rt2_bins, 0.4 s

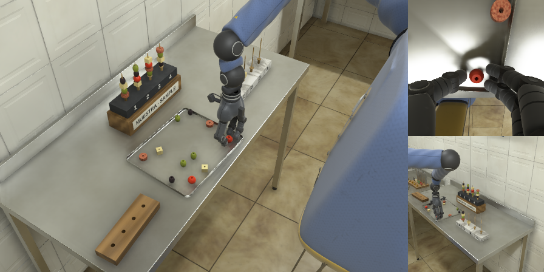R 571 -234 29, 0 0 -100, -2 -100 0, 30, tips 0 -27 177, 15 26 179, -15 26 178. Base. Camera 46 667 1070, 41 -58 -71, -82 -58 0

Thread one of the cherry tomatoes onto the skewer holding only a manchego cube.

0 128 128 128 128 128 128 250 128 135 128 128 121 128 128 121 128 128 128 128
